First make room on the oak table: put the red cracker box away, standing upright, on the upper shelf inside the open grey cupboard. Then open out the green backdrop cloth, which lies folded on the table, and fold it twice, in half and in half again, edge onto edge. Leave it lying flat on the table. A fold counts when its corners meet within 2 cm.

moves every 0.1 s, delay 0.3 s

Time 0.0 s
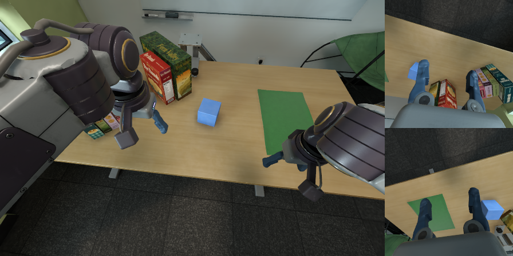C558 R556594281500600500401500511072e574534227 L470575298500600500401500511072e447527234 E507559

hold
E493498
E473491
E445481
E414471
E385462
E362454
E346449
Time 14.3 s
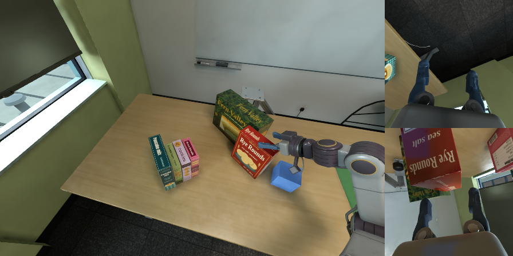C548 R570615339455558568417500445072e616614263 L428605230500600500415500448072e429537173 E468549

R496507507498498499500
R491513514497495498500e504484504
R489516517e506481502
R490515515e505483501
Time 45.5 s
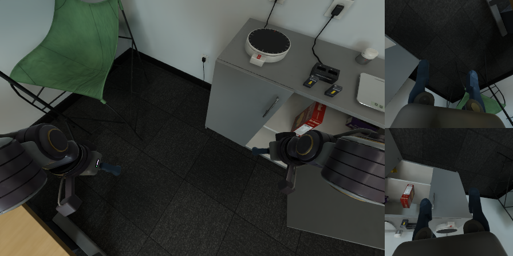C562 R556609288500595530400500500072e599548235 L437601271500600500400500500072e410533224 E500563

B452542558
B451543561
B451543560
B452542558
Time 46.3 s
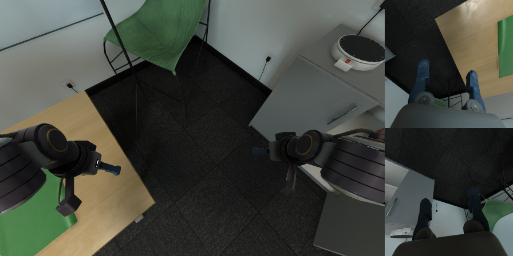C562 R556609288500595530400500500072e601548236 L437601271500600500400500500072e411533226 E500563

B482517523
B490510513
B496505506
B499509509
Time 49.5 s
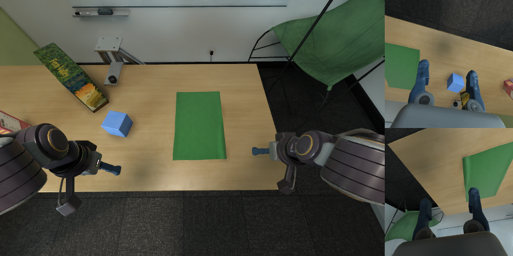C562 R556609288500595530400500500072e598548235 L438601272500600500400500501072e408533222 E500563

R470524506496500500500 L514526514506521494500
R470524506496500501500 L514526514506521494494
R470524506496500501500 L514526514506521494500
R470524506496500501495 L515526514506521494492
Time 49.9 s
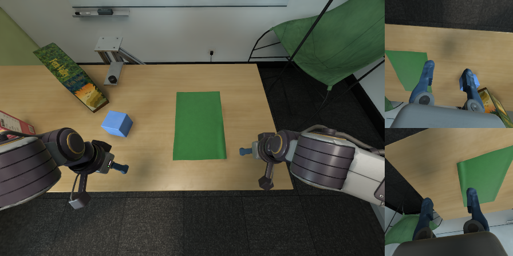C562 R546616290500597525400500500065e590546242 L442609276506600505403505523054e404538228 E500563

R470524506496500500500 L515526514506521494500
R469524506496500500497 L514526514506521494492
R469524506497500501500 L514526514506521494500
R469524506497500501500 L514526514506521494493
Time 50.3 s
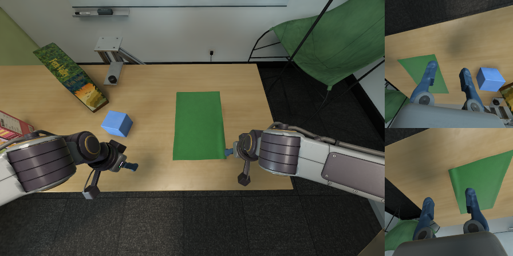C562 R536625292500598520400500500060e581547251 L447619281515599508412509547042e402543234 E500563

R470524507497500501500 L515526514506521494500
R470524507496500500496 L515526514506521495492
R470524506496500500500 L514526514506521495500
R470524506496500500497 L514526514506521494492
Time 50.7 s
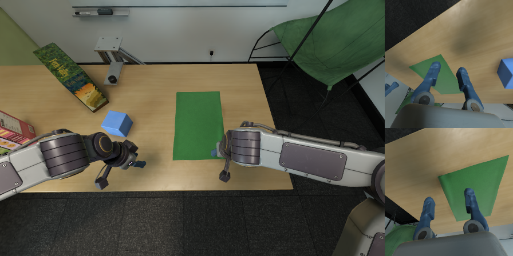C562 R525633294500599515400500500057e570551259 L452628286524597510428511569030e403548240 E500563

R470524506496500501500 L514526513506521494500
R470523506497500501500 L514526514506520494493
R470523506497500501500 L514526514506520494500
R469524506497500500495 L514526514506521494494
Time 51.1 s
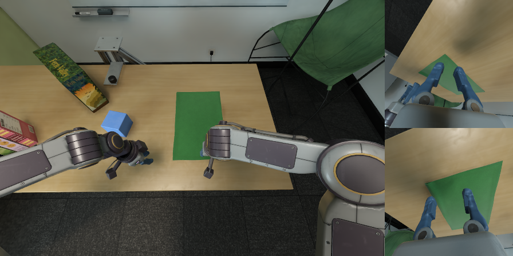C562 R515642296500599510400500500051e558557264 L458637291532594509449510585018e405553247 E500563

R469524507496500500500 L514526513506521494500
R469524507496500500497 L514526513506521494492
R470524507496500501500 L514526513506521494500
R472522506497500501500 L513524512506520495500
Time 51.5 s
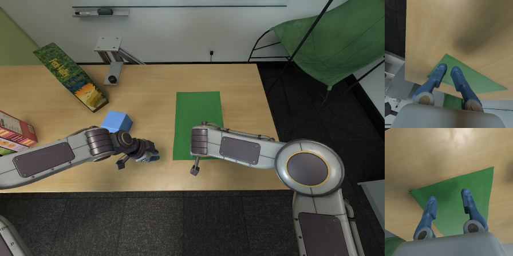C562 R504651298500600505400500500046e547564267 L463647296540591505472507596006e408559254 E500563

R480515504 L509517508504514496500
hold
R497502501 L502502502
hold
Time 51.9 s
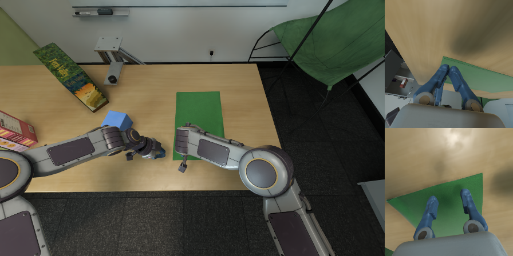C562 R494659300500600500400500500043e534573267 L467656300547588500497501600000e413566261 E500563

hold
L500500500
hold
R499501500 L505505499e501505502
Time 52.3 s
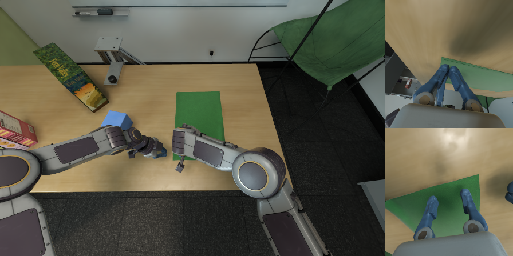C562 R492660300500600500400500500043e531575267 L468657301548588499501500600000e414568262 E500563

R497504499 L515512499e508511507
R496507499 L523518499e514515511
R496509498 L527521498e518516512
R496510499 L522520499e516516510
R497513499 L513519498
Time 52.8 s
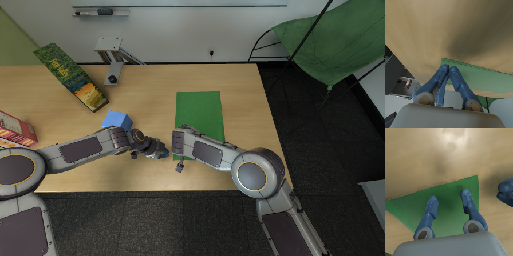C562 R492661300500600500400500500043e531576267 L471659300548588499501500600000e415570263 E500563

R498512499 L505514499
hold
R500503500
L500504500
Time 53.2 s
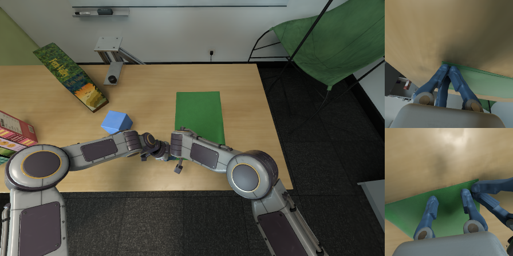C562 R490665300500600500400500500043e529579266 L478666300548588499501501600000e421575267 E500563

hold
hold
R501503500
R501505500
R500507500
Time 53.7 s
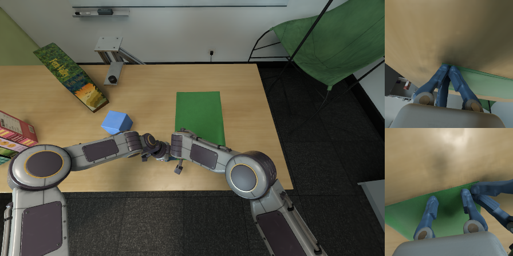C562 R490666300499600500400499500043e529580266 L478667300548587500501500600000e421576267 E500563

R501507500
R505508500
R510508499500500500500
R515508499
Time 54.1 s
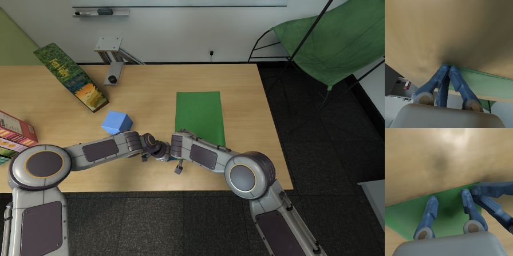C562 R490667300500600500400500501044e528581266 L478667300548587500501500600000e421576267 E500563

R518508499
R520508499
R498500498 L502501498500500500500
hold
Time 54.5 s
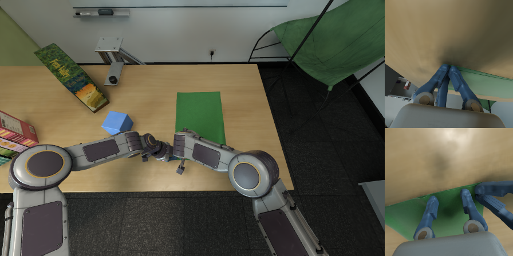C562 R493667300499600500400499501043e530580267 L478667300549587500501500600000e422576267 E500563

hold
R497501499
hold
hold
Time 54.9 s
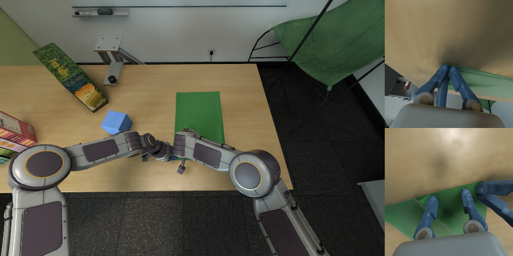C562 R493666300500600500400500501043e531580267 L478667300549587500501500600000e421576267 E500563

R500504499
R500507499
R503507499
R507507499
R511507499 L500501499
R514507499
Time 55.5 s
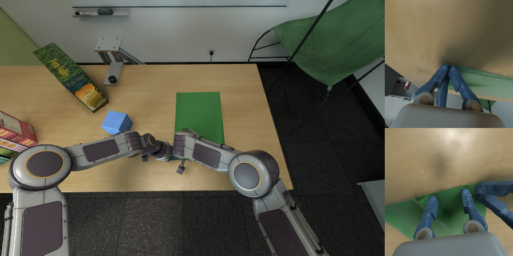C562 R493667300500600500400500501043e530580267 L479667300549587500501500600000e421576267 E500563

R515507498
R515507498
R516507498
R515507498
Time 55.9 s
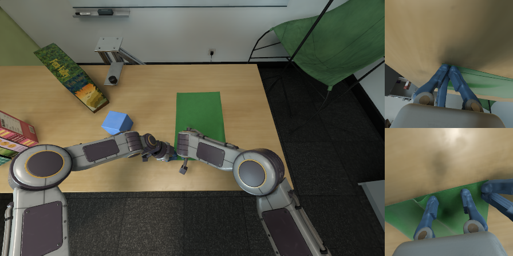C562 R495667300499600500400499500043e533579268 L479667300549587500501500600000e421576267 E500563

R512507498
R507506498500500500497
R503499498
R499492498500500500490 L501500499
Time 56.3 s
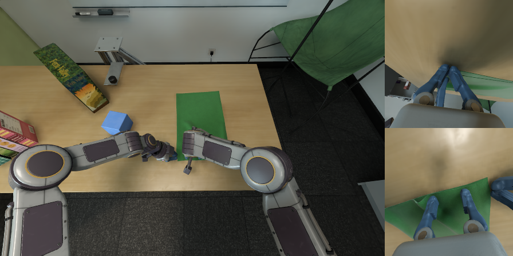C562 R499667300500600500400500500043e536578269 L478667300549587500501500600000e421576267 E500563

R489487499500500500490
R480485501500500500490
R481489501500500500495
hold
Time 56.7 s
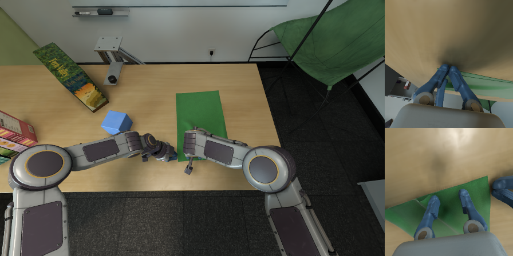C562 R500665300500600500400500500033e537577269 L479667300549587500501500600000e421576267 E500563

hold
hold
hold
hold
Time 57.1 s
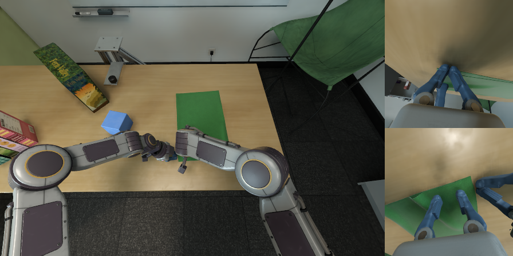C562 R494662300500600500400500500027e533575267 L478667300549587500501500600000e421576267 E500563

hold
hold
R503501501 L501494500
R505501501500498500500 L503489499500499500500
R506502500500495500500 L510489498500495500500
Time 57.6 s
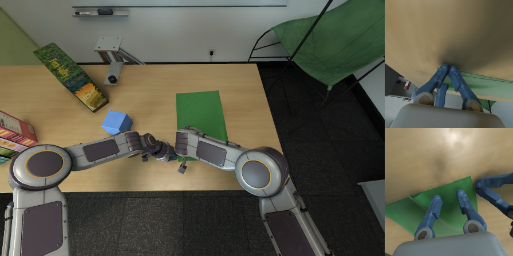C562 R494662300500600500400500500028e533575267 L478667300549587500501500600000e421576267 E500563

R505504500500491500500 L516494496500491500500
R504506499500490500500 L518501495500490500500
R503507499500491500500 L515504496500491500500
R502508499 L509508497
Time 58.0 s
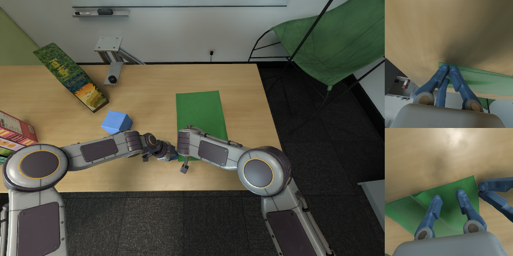C562 R496662300500600500400500497028e534575268 L481664300549587501497500600000e421574267 E500563

R500508500 L504510499500497500500
R500506500500499500500 L501508500
hold
hold
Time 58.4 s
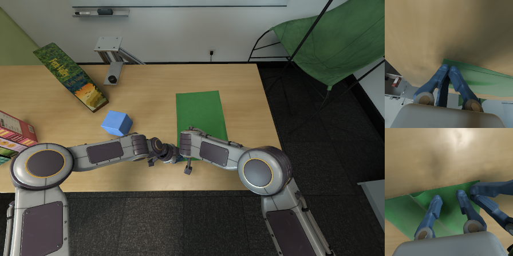C562 R497665300500600500401500487028e534576268 L485665298548587506488500599000e423575268 E500563

hold
R500504500
R501508500
R504508500
R508506501
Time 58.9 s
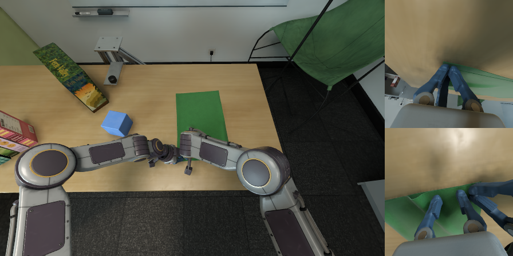C562 R497666300500600500401500487028e534577268 L485667298548587506487500599000e424576268 E500563

R512506501
R515506501
R516506501
R516506500
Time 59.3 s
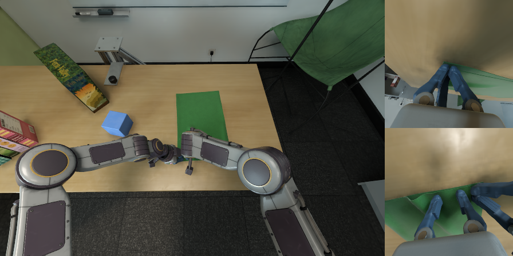C562 R498667300499600500401499487027e535577268 L485667298548587506487500599000e424576268 E500563

R512506500
R508505499
R504499498
R500493498
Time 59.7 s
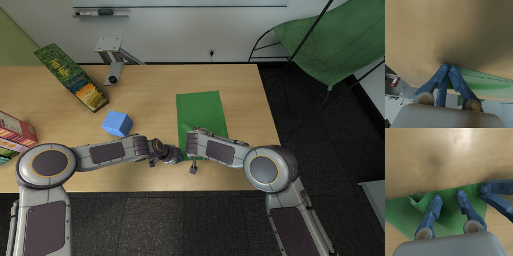C562 R502667301499600500401499487027e538576269 L485667298548587506487500599000e424577268 E500563

R491487497
R482485497
R484489498
hold
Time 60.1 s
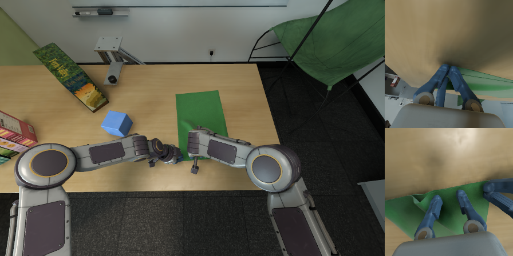C562 R502665301500600500401500487028e539575269 L485667298548587506487500599000e423576268 E500563

hold
hold
R503502502 L501496500
R506504505 L502491500
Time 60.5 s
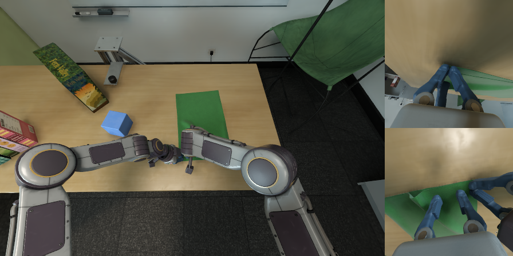C562 R498662300500600500401500487028e535573268 L485667298548587506487500599000e424576268 E500563

R506507505500498500500 L505492502500499500500
R504508503500497500500 L508498504500497500500
R502508501 L507505504
R501507500 L504509502
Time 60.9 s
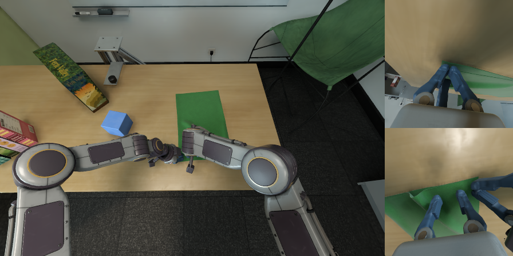C562 R499663301500600500401500487028e536574268 L486665298548587506487500599000e424575268 E500563

R500505500
L500504500
hold
hold
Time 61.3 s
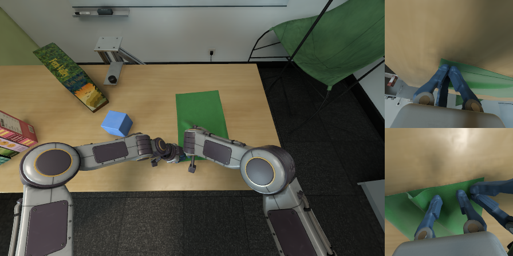C562 R500665301500600500401500484028e536576268 L488667299548587507484500599000e425576269 E500563

R500505500
R501509500
R504509501
R508507501
R511507501
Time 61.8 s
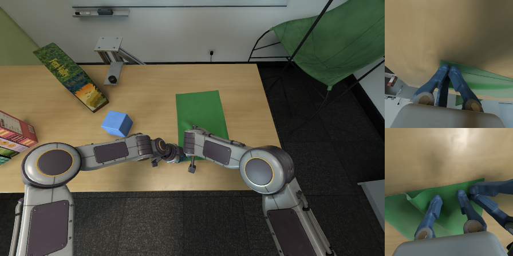C562 R500666301500600500401500484028e536576268 L488667299548587508484500599000e426577269 E500563

R514507501
R515507501
R516507500
hold
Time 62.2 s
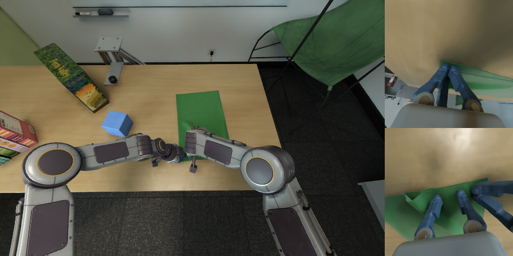C562 R501667302499600500401499484027e537577269 L488667300548587508484500599000e426577269 E500563

R508506499
R505500498
R502493498
R493487497
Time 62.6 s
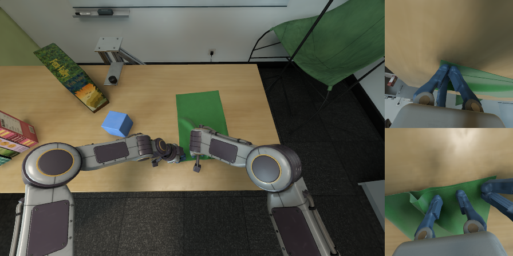C562 R504667303499600500401499484026e539576269 L488667300548587508484500599000e426577269 E500563

R483484497
R484489497
R492495498
hold
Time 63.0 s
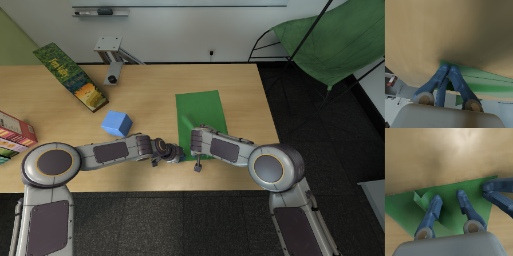C562 R504665302500600500401500484028e539574269 L488667300548587508484500599000e426577269 E500563

hold
hold
R499507496
R499513493e503511503
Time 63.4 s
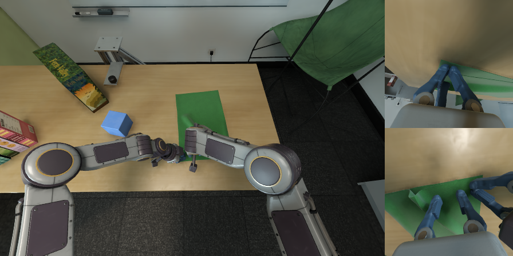C562 R501662302500600500401500484028e537573268 L488667300548587508484500599000e426577269 E500563

R499516493e502512503
R499513495500500500496
R501508498
R502504500500500500491
R503503500
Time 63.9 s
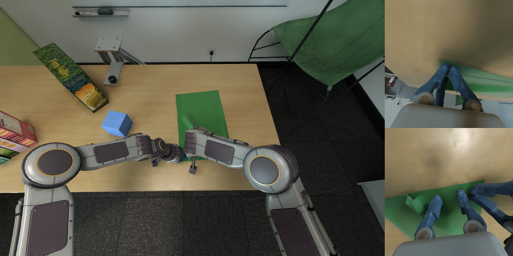C562 R500665300500600500401500484028e537576269 L488667300548587508484500599000e426577269 E500563

R504503500500500500490
R504503500
R504503500
R503502500
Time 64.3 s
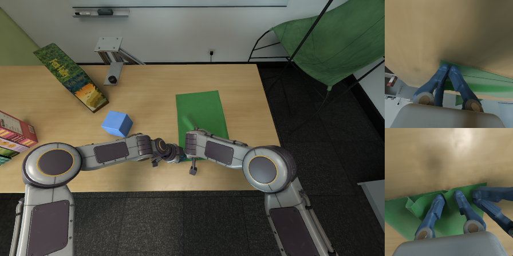C562 R501667300500600500401500484018e537577269 L488667300548587508484500599000e426577269 E500563

R504502500500500500497
R505502500
R505502500
R504502500
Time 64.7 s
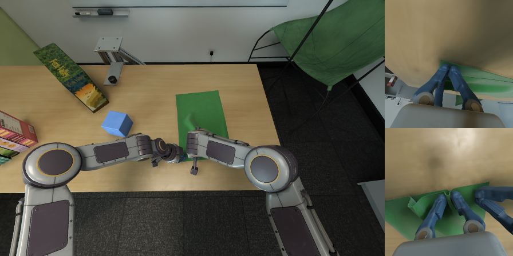C562 R502667300500600500401500484009e538577269 L488667300548587508484500599000e426577269 E500563

R504502500
hold
R503501500
R506494501
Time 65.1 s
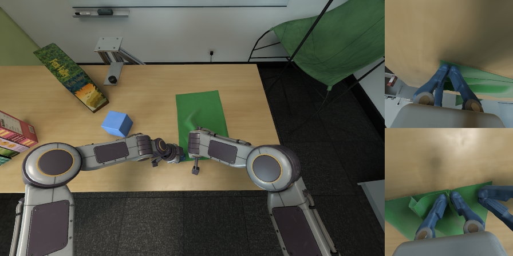C562 R503667300499600500401499484007e539576269 L488667300548587508484500599000e426577269 E500563

R511486502
R518480504500499503500
R524480505500499507500
R532482507500498513500
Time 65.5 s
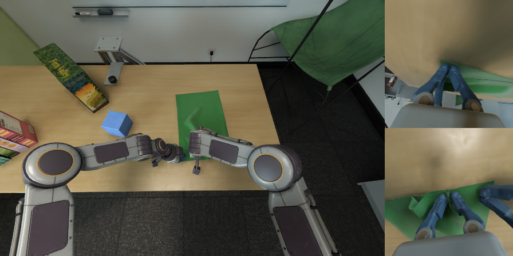C562 R504667300500600500401500484007e540576269 L488667300548587508484500599000e426577269 E500563

R537484507500497516500
R540485508500497519500
R539487508500497518500
R527491506500498513500
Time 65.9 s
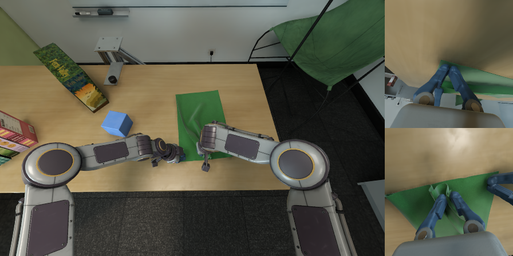C562 R512660302492600501402492483007e552570269 L488667300548587508484500599000e426577269 E500563

hold
R503499500
R500500500499500500490
hold
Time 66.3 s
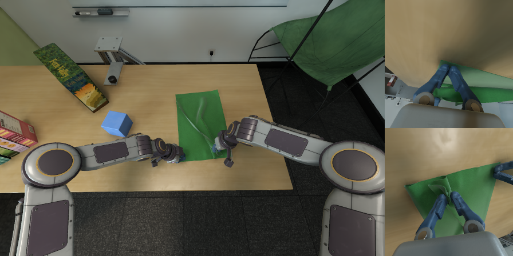C562 R525655305472596500406472479006e572568266 L488667300548587508484500599000e426577269 E500563

R500500500500500500500
hold
hold
hold
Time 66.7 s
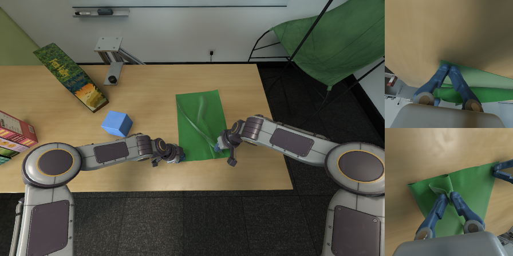C562 R526655305470595500407471479005e573568266 L488667300548587508484500599000e426577269 E500563

hold
hold
hold
hold
